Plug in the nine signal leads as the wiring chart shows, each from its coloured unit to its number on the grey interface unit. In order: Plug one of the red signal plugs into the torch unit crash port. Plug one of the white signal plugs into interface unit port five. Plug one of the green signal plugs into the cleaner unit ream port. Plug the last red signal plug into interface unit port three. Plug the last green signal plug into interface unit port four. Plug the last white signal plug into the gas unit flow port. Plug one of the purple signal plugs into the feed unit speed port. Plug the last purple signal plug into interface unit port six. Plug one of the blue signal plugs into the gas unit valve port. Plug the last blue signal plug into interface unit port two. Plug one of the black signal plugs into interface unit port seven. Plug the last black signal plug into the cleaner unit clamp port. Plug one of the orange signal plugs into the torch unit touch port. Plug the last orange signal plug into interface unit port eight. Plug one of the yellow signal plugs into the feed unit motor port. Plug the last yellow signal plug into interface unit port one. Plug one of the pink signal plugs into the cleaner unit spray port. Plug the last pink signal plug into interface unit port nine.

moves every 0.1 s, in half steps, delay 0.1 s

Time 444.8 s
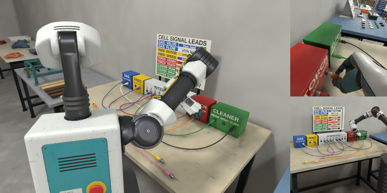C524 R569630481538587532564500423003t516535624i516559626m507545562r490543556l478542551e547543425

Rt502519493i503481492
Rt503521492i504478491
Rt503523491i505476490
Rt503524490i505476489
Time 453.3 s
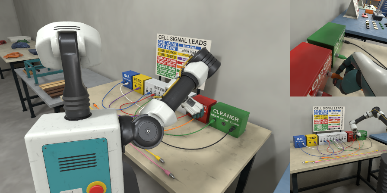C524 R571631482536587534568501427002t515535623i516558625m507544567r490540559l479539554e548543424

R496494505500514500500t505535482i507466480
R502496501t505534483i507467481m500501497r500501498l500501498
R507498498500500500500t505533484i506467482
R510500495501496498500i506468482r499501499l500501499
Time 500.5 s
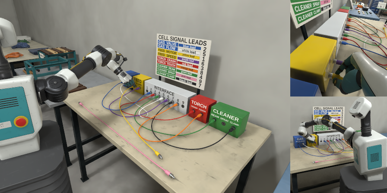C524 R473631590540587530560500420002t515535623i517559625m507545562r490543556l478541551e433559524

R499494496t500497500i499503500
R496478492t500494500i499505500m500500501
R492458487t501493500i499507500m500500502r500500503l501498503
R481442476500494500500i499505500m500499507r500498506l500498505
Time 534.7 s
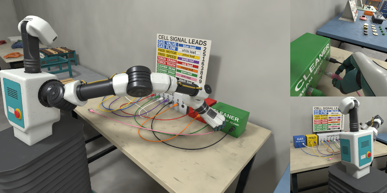C524 R589631454536586535568500427003t516534624i516559626m506545563r490544556l478541551e490559420

R509496512
R507494511
R502494507
R501494504
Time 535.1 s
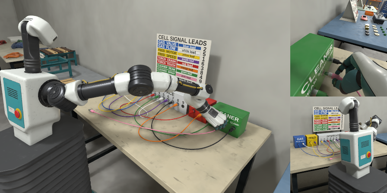C524 R592631456536587534568500427003t516534624i516559626m506545563r490544556l478541551e490559424

hold
hold
hold
R496496499
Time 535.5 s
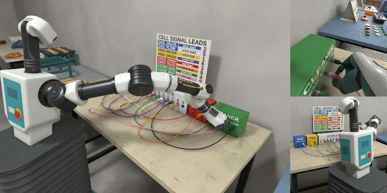C524 R592631457536587534568500427003t516534624i516559626m506545563r490544556l478541551e490559425

hold
R497496501
R499494502
R499494504
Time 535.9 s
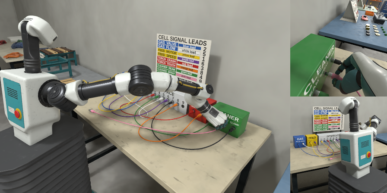C524 R593631457536587534568500427003t516534624i516559626m506545563r490544556l478541551e491560426

R497496503
hold
R497496501t501512496i501487495
Rt502515495i502485494
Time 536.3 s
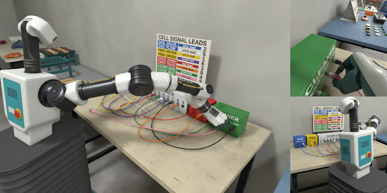C524 R593631457536587534568500427003t515534624i516559626m506545563r490544556l478541551e491560426

Rt502517494i503483493
Rt503519493i504481492
Rt503521492i504479491
R495494502500504500500t504529487i505471485
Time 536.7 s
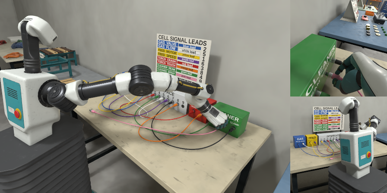C524 R593631457536587534568500427002t516534624i519558626m506545563r490544556l478541551e491560426

R493492508501510498500t504531485i504468483
R492492510501512498500t504532485i504468482
R499494504500504500500
R504496499500496500500
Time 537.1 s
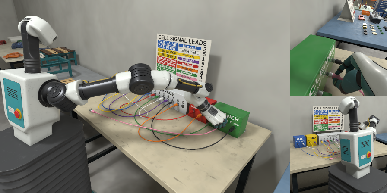C524 R593631458539587532564500423002t515535624i516558625m506545563r490544556l478541551e491560429

R507498498500494500500
R504498499
R500496506501506498500
R496496511501514498500t507532484i506469483
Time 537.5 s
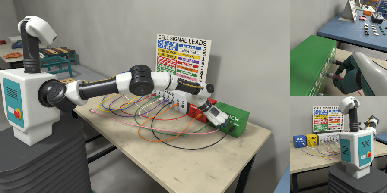C524 R594631458538587532565500424002t513535623i516557625m506545563r490544556l478541551e491561430

R495496513500518500500
R496494511502514501500
R501492509502502501500t509531485
R505492504501494498500
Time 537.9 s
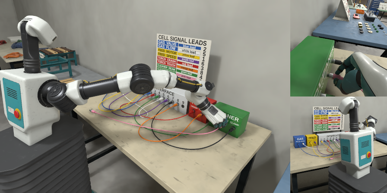C524 R594631459540587529558501418000t513536623i516558625m506545563r490544556l478541551e491561434

hold
hold
R500494506
hold
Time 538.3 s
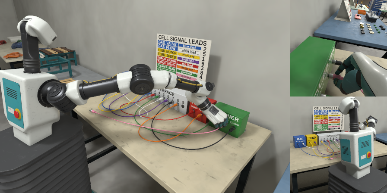C524 R594630459540587530560500420000t512536623i516558625m506545563r490544556l478541551e491561434

R502494505501494498500
R505494504501490498500
R504496508501496498500t511531485i506468483
R502496511503504499500
R500498517503510499500
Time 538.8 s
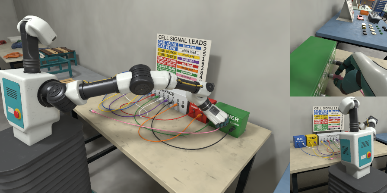C524 R594630459539587531562500421000t512536623i516558625m506545563r490544556l478541551e491562433

R500500519501510498500
R503500516500504500500
R504500506500494500500
R508500503501488498500
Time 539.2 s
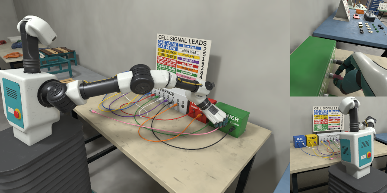C524 R595631460540587529558500418000t513536623i516558625m506545563r490544556l478541551e492562436

R508500501501488498500
R505500504501496498500t512531485
R502498507501504498500
R500498511
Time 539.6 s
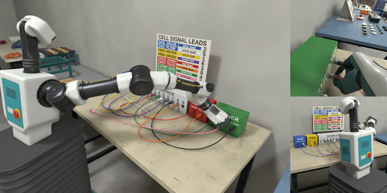C524 R595631459539587531562500421001t513535623i516557625m506545563r490544556l478541551e492562434

hold
hold
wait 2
R501496503t510526489i505475488
R498496499500500500500t504510497i501490497
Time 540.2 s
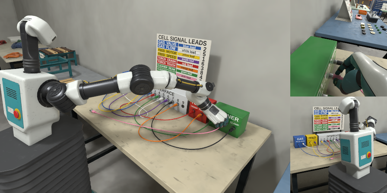C524 R595630459540587530560500420000t513536623i516558625m506545563r490544556l478541551e492562435

R498496499t500499500i500501500
R496492499t500497500i500503500
R491474495t501496500i500504500
R483454488500498500500t502493500i500507500m500500502r500499502l501498502
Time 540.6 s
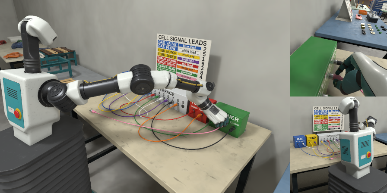C524 R595630459540587530561500420005t513533623i516560625m506545563r490544556l478541551e491561433

R471436475500492500500i499506500m500499507r500498506l500498505
R458430468504490499500t501496501m500499505r500498504l500499504
R457434478522502499500m500498505r500498506l500501504
R460440494540520502500m500499504r500499505l501500504
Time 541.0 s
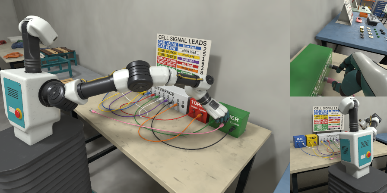C524 R590618455539586534564502423014t514526624i515567625m507543568r490541560l478540555e487553417

R467452509552534504500m500499504r500499505l501499504
R474462518557542506500r500500502
R479472522557546508500m500500502r500500501
R482478521556548510500m500501502
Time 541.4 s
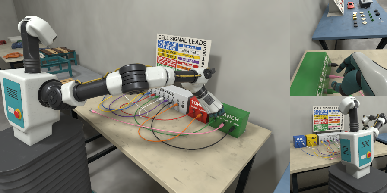C524 R584609458548570552543533416013t514526624i515567625m507542572r490540565l479539559e485553410

R479482518556548510500
R477486515553548511500
R476488515553550513500
R476488515552550515500
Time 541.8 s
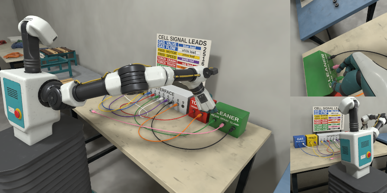C524 R582605462563553557512566426014t514526624i515567625m507543574r490540566l479539559e485553408

R474492514551552517500
R472494513549552518500
R470498513548552520500
R468498512548554521500
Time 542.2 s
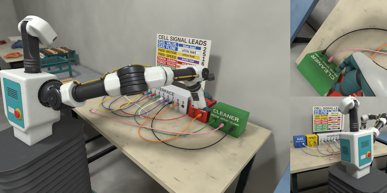C524 R577604465577542548480587455014t514526624i515567625m507543574r490540566l479539559e484553406

R468500512545554523500
R465502513544554525500
R465506513542554526500
R463508514541554528500
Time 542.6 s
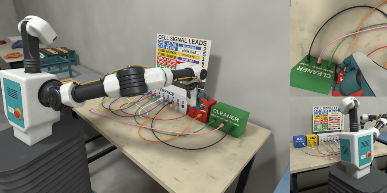C524 R572605467586543529456590498014t514526624i515567625m507543574r490540566l479539559e484554405

R460508515540554530500
R458510517540554531500
R457512518537554533500
R456512520536554534500
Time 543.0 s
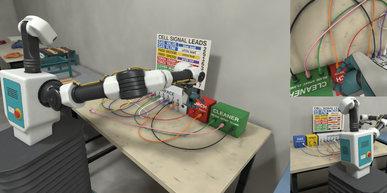C524 R564608470583555510446574540014t514526624i515567625m507543574r490540566l479539559e484556403

R454512522536556536500
R453512523535554538500
R453512523531552539500
R453512525530552541500
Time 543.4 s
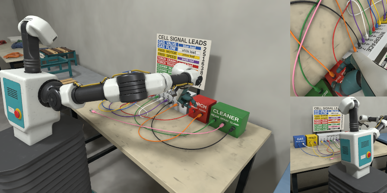C524 R555612474567574497453546575014t514526624i515567625m507543574r490540566l479539559e485558402

R450510527529554543500
R449508528529554544500
R449506528525552547500
R449506528525552549500
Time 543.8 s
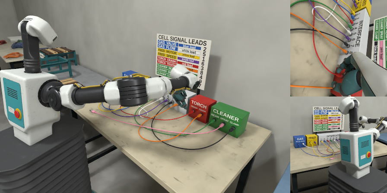C524 R544616480539592493476517596014t514526624i515567625m507543574r490540566l479539559e485561401

R451506529525550549500
R452504532523550549500
R452504532520548552500
R450506533519548554500
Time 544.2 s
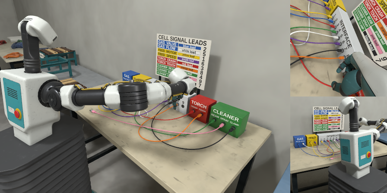C524 R534618487504600501509498600014t515526624i515567625m507543574r490540566l479539559e485565399

R454510532518548556500
R459512532516546555500
R466512528514540550500
R470510523512532543500
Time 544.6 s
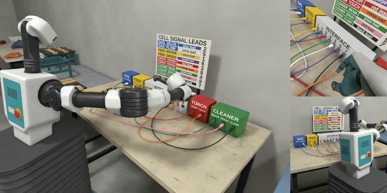C524 R524620494469593518542497591014t515526624i515567625m507543574r490540566l479539559e486571398

R481506512508520526500
hold
hold
R496494499
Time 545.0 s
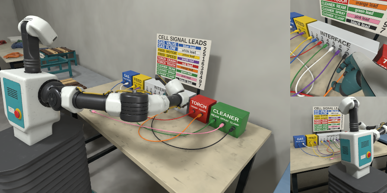C524 R521622497457586527553500585014t515526624i515567625m507543574r490540566l479539559e486573398

hold
B499502500
B495507501
B489515503
B483523504
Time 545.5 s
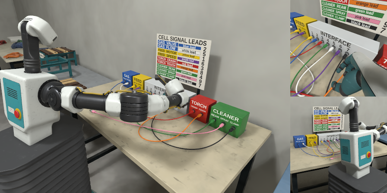C524 R519622497457586526553500585014t515526624i515567625m507543574r490540566l479539559e483573398

B477531505
B473538506
B468544507
B465549508
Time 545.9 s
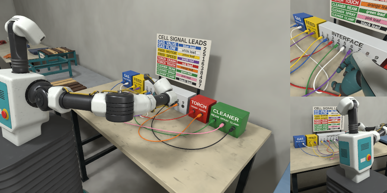C524 R501621499457586526551500586014t515526624i515567625m507543574r490540566l479539559e465573398

B462552509
B461553509
B460554509
B461554509
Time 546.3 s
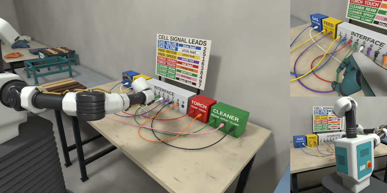C524 R472621500456586524549500587014t515526624i515567625m507543574r490540566l479539559e439573399

B461553509
B463550508
B467546507
B471541506
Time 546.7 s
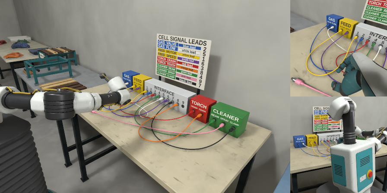C524 R444621500456587523547500588014t515526624i515567625m507543574r490540566l479539559e414573398

B475534506
B480527505
B487519503
B492511501
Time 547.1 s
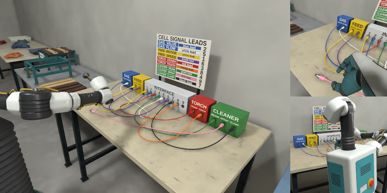C524 R427621500455587523546500589014t515526624i515567625m507543574r490540566l479539559e400573398

hold
hold
hold
hold
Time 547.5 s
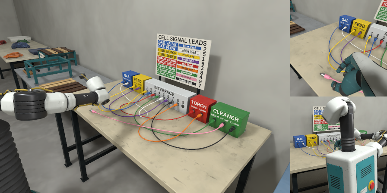C524 R426622499455586523546500589014t515526624i515567625m507543574r490540566l479539559e399573398

hold
hold
hold
hold
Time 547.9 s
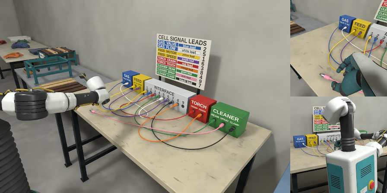C524 R425621500455586523545500589014t515526624i515567625m507543574r490540566l479539559e399573398

R487516512500502500500t500501500
R475534529500504500500t501506499i501494499
R467550539t500501500i500499500
R469554540501504498500t501508498i501493498m500501499r500500499
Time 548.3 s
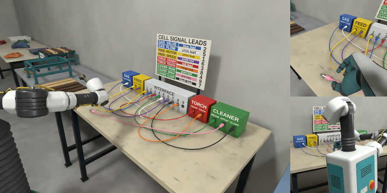C524 R422626504455586523547500588010t515529624i516564625m507543574r490540566l479539559e399568402

R477552528501504498500t500499500i500501500m500501501r500500501
R486544514
R492532504500502500500i499503501r500500501
R496524499
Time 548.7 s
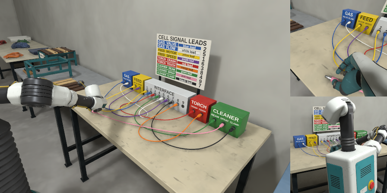C524 R419637509456587524548500588010t515530624i516564625m507544574r490540566l479539559e401566408

R497520497
R497516497
R497508497
hold
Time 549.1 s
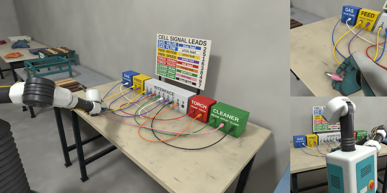C524 R419641509456586524548501588011t515529624i515565625m507544575r490540566l479539559e401566409

hold
R497470501t499497501i500502501
R497442501i500503501
R496414499i500502500
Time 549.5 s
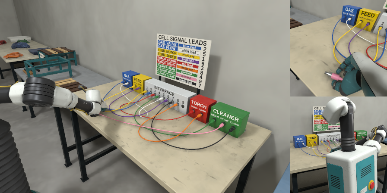C524 R419638509456587524548500587013t515528624i515566626m507544575r490540566l479539559e400565408

R496406494499498496500
R495412490498484482500t500501500
R493430485495468466500
R494458481493454455500
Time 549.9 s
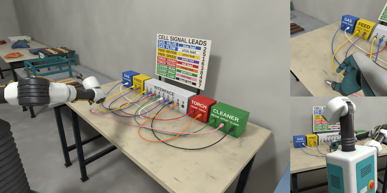C524 R419622508462590520542497591015t515526625i515567625m507544575r490540566l479539559e399562404

R497482480493450449500
R499498480493448449500
R500500481493446449500
R502498482492446450500
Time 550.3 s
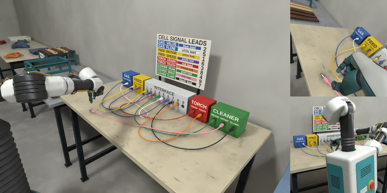C524 R420619504491599507507494600014t515527625i515567625m507544575r490540566l479539559e398559404

R504498482492446450500
R507498486492446450500
R511496487491446450500
R511494487491446450500
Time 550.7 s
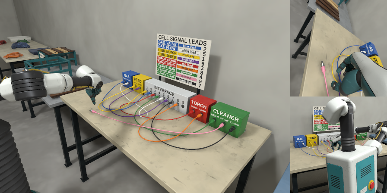C524 R423619500525597505468504595014t515527625i515567625m507544575r490540566l479539559e397556404

R511494487490446452500
R512494490489444454500
R514492490487444453500
R513490492487444453500
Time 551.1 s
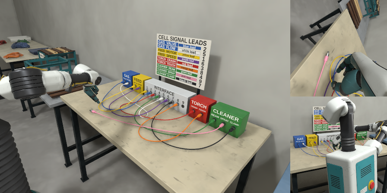C524 R428618499553584513439527575014t515527625i515567625m507544575r490540566l479539559e396555403

R513488494487444455500
R513490494485444454500
R512490496485444454500
R511490498484444456500
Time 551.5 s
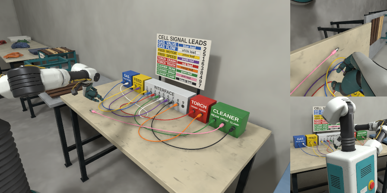C524 R432616498569566530429555543014t515527625i515567625m507544575r490540566l479539559e396554403

R509488499483444458500
R509488499482442457500
R508488501482442457500
R508490503482444457500
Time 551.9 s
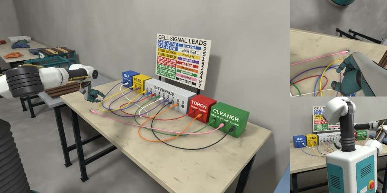C524 R434614499570549553439579507014t515527625i515567625m507544575r490540566l479539559e395553402

R506490502479444458500
R503490503477444458500
R503490503477444458500
R502492505476444460500
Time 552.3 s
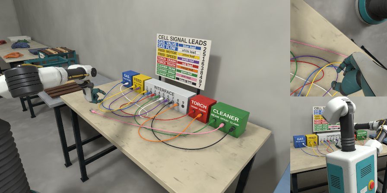C524 R435612500557539572469592475014t515527625i515567625m507544575r490540566l479539559e395553402

R503494503476444461500
R501496503473444458500
R500498500473446458500
R497500501472446460500
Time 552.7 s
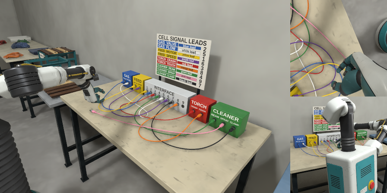C524 R436612502537540584510588454014t515527625i515567625m507544575r490540566l479539559e395553401

R497502501472446460500
R500502500470446459500
R501502498467448461500
R499504497466448460500
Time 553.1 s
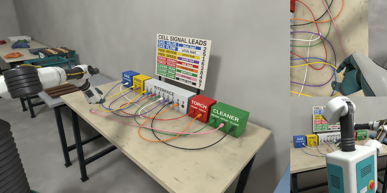C524 R435614502517550585552569449014t515527625i515567625m507544575r490540566l479539559e395553401

R499506497466448460500
R499508496466450460500
R503510492463450461500
R503514491461452460500
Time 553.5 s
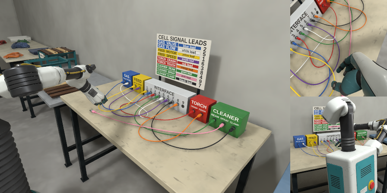C524 R435616501504568573584537461014t515527625i515567625m507544575r490540566l479539559e395553402

R504514489463454461500
R503514491466458464500
R503512492470464470500
R500506494482478481500
